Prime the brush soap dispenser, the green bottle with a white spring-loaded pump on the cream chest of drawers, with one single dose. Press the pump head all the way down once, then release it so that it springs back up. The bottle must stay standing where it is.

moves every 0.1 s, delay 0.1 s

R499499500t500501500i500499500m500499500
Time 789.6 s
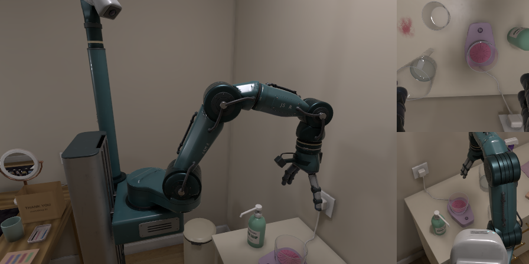C518 R570588382500600500475500597106t500437622i510562623m490562623e512524383

Rt500501499i500495500m500495500
Rt500511503i500483504m500483504
R498500500t500532507i500475505m500475505
Rt500532506i500475503m500475503
Rt500533503i500475501m500475501
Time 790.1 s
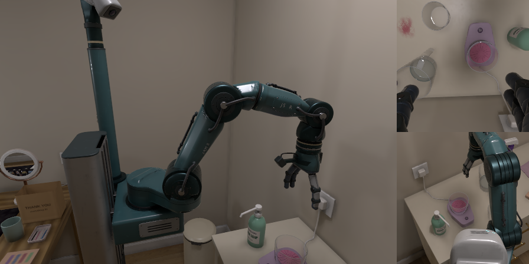C518 R570588382500600500475500597076t500454627i510545627m490545627e512524383

Rt500523499i500475498m500475498
Rt500517497i500475496m500475496
Rt500513496i500477494m500477494
Rt500511495
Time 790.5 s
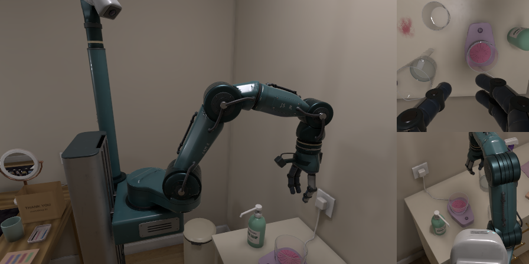C518 R570588382500600500475500597018t500483627i510516625m490516625e512524383

Rt500508496
hold
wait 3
R498499500
R497498500
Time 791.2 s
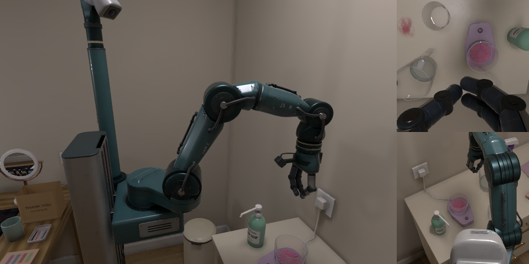C518 R570588382500600500475500597000t500492623i510504622m490504622e512524383

hold
hold
hold
R497501505t500504500i500498502m500498502
R496503511t500504498i500501500m500501500
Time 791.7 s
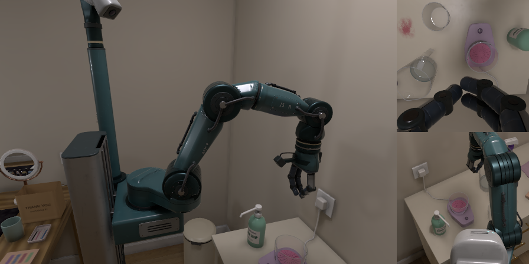C518 R569587382500600500475500597000t500492622i510504622m490504622e512524383

R494506519t500510495i500496498m500496498
R491508525t500515492i500490495m500490495
R488512533t500515492i500489495m500489495
R487515540i500490496m500490496
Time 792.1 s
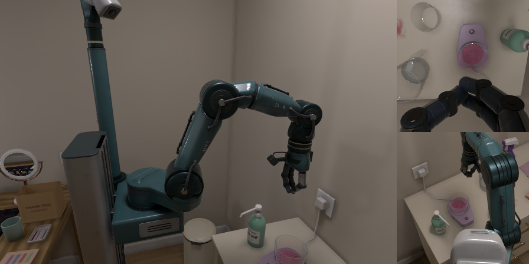C518 R567591391500600500475500597000t500499620i510503621m490503621e511523386

R486518545
R485520546t500511494
R485523545
R486525543
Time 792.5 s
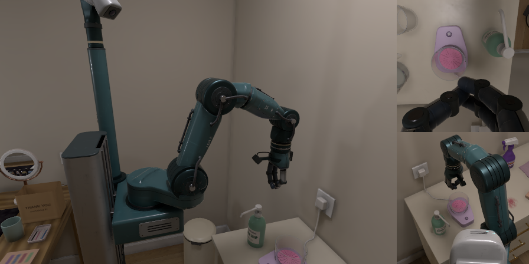C518 R561599410500600500475500597000t500499620i510502622m490502622e510522393

R487527540
R488528536
R491526528
R493523520
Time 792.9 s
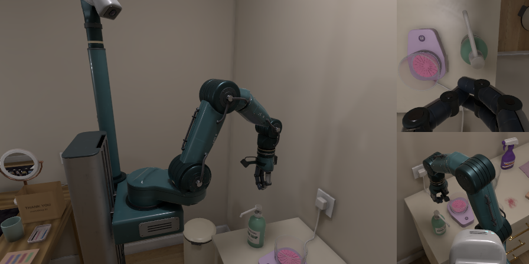C518 R557611427500600500475500597000t500499620i510502622m490502622e513523403

R495518511
R496512506
R498505502
R499501500
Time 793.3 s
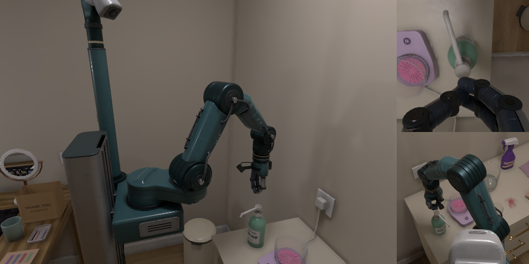C518 R555618432500600500475500597000t500499620i510502622m490502622e516525408

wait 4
R500500498
hold
hold
R499499499
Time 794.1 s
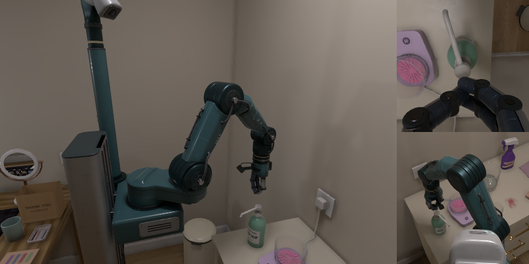C518 R556618432500600500475500597000t500499620i510502622m490502622e517526408

hold
R499500499
R500503499
R501507499
R503513499
R504518499
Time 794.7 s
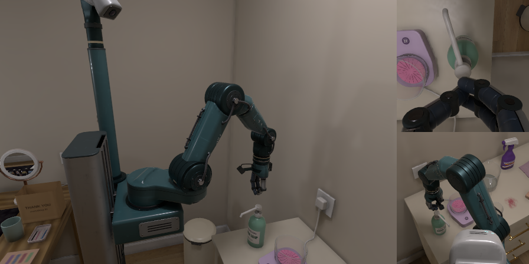C518 R556620432500600500475500597000t500499620i510502622m490502622e518526408

R503520499
R502520499
R500516499
R499511499
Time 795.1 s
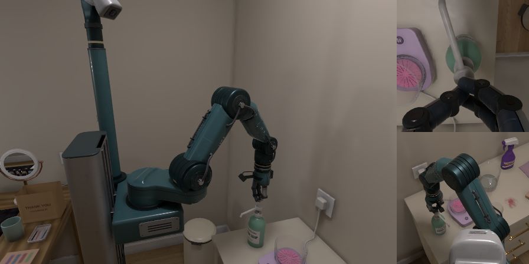C518 R558628432500600500475500597000t500499620i510502622m490502622e523530411

R499508499
R499507499
R499508499
R499508499
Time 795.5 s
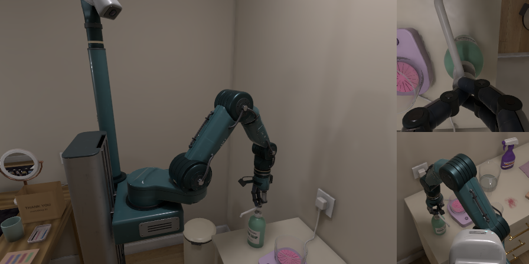C518 R558632432500600500475500597000t500499620i510502622m490502622e525532412

R499508499
R499509499
R499509499
R500508499
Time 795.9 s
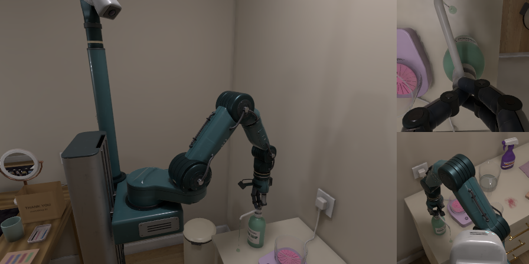C518 R558635432500600500475500597000t500499620i510502622m490502622e526533413

R500507499
R499508499
hold
hold
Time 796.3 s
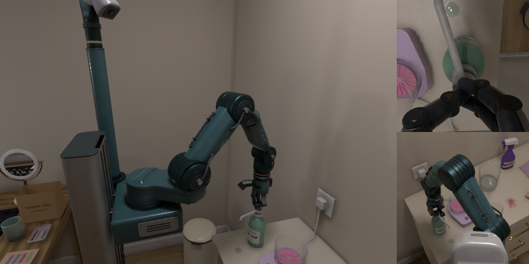C518 R558636432501600500475500597000t500500620i510501621m490502621e527534413

hold
R500508499
R500507499
R500504499
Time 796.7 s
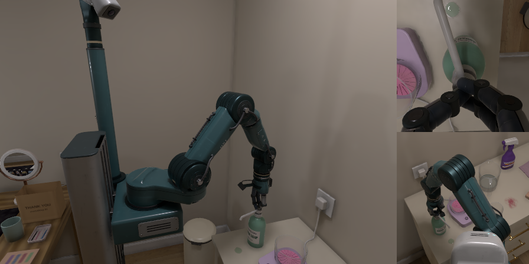C518 R558636432501600500475500597000t500500620i510501621m490501621e527534413

R500501499
R500497499
R499494499
R499491499
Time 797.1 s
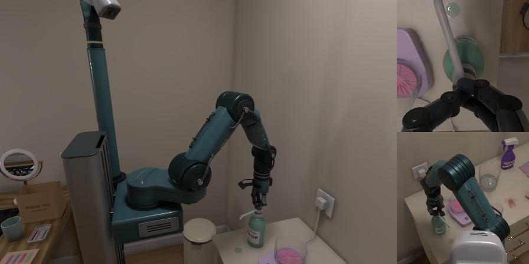C518 R558634432500600500475500597000t500500620i510501621m490501621e526533413

R500488499
R500484499
R499480499
R498478499
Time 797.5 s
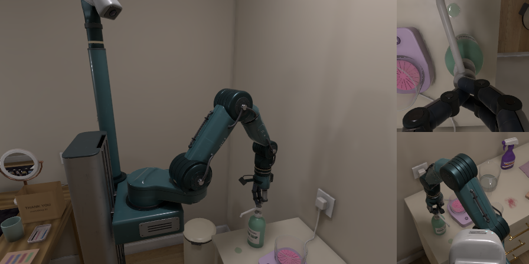C518 R558630432500600500475500597000t500499620i510502622m490502622e524531411

R498480499
R499488499
hold
hold
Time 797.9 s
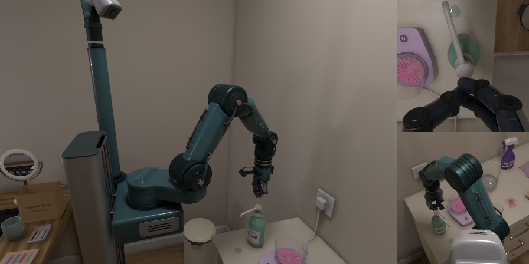C518 R558622431500600500475500597000t500499620i510502622m490502622e520528409

hold
R498489499t500510495i500493497m500493497
R495477497t500492504i500510504m500510504
R491468494t500459508i500540507m500540507
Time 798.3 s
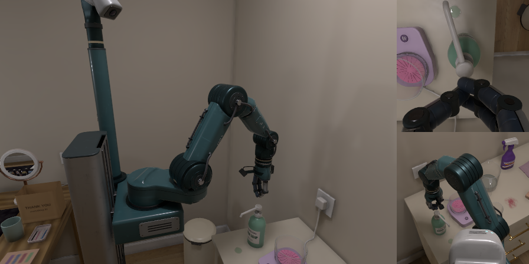C518 R558620431500600500475500597000t500499620i510502622m490502622e519527409

R488465491t500444503i500551503m500551503
R485467489t500447498i500546499m500546499
R484471488t500468494i500532494m500532494
R486478489t500485495
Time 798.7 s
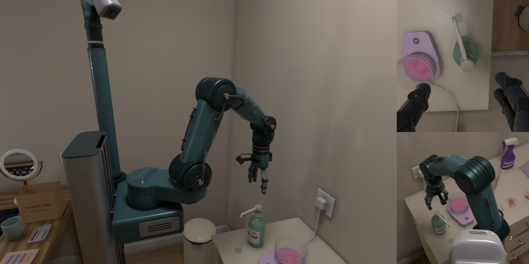C518 R553607429500600500475500597080t500451627i510545628m490545628e509522403

R488484491
R493492495
R497497498
hold
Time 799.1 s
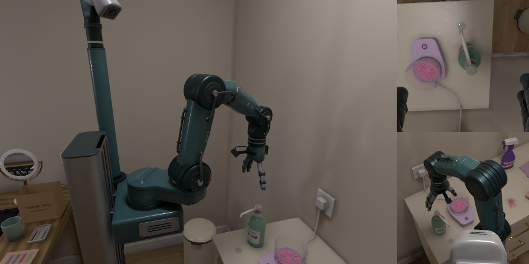C518 R548600425500600500475500597106t500437622i510562623m490562623e503520398

hold
hold
hold
hold
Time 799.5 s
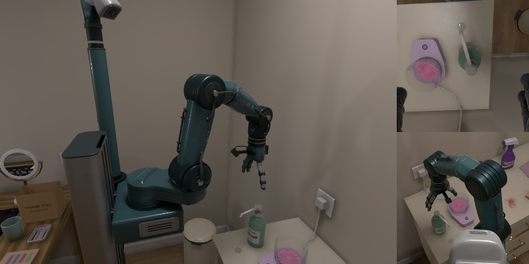C518 R548600425500600500475500597106t500436622i510562623m490562623e503520398

hold
hold
hold
hold
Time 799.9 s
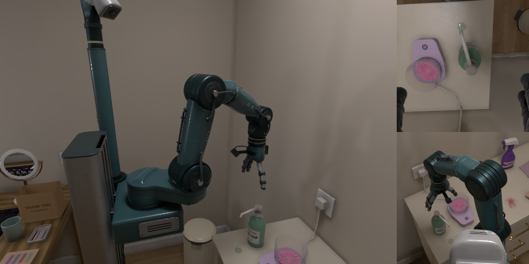C518 R548600425500600500475500597106t500436622i510562623m490562623e503520398

hold
hold
hold
hold
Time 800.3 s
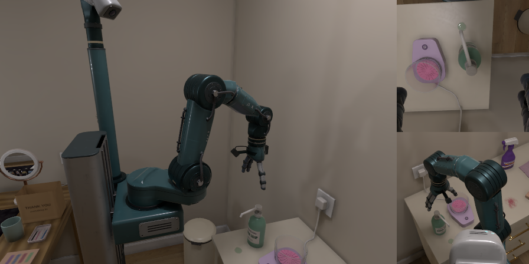C518 R548600425500600500475500597106t500436622i510562623m490562623e503520398

hold
hold
hold
hold
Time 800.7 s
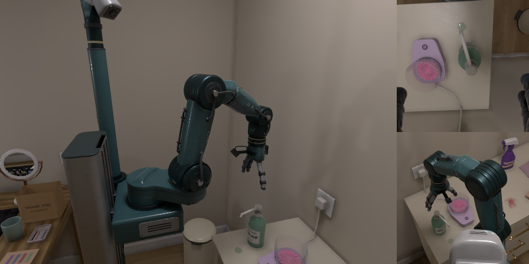C518 R548600425500600500475500597106t500436622i510562623m490562623e503520398

done
